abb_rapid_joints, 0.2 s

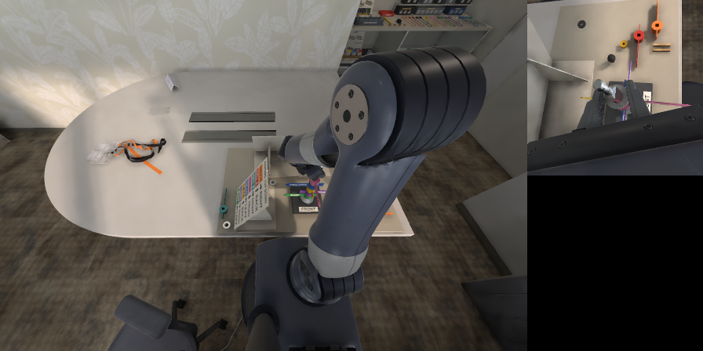R joints -13 22 117 -54 51 -57, 405 -63 262, 21 -60 -78, -94 -33 0, 32. Torso joints 545. Base. Head 0 56. Camera 12 154 818, 56 0 -83, 0 -100 0
MoveAbsJ [-13.1,21.9,117.2,-54.1,50.8,-56.9], vmax, fine, tool0;
g_MoveTo 32.2;
Set_torso [544.5];
Set_base [0.0,0.0,0.0];
Set_head [-0.1,56.1];

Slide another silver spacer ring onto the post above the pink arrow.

MoveAbsJ [-13.0,22.8,117.6,-54.9,50.0,-55.6], vmax, fine, tool0;
g_MoveTo 22.6;
Set_base [0.0,0.2,0.0];
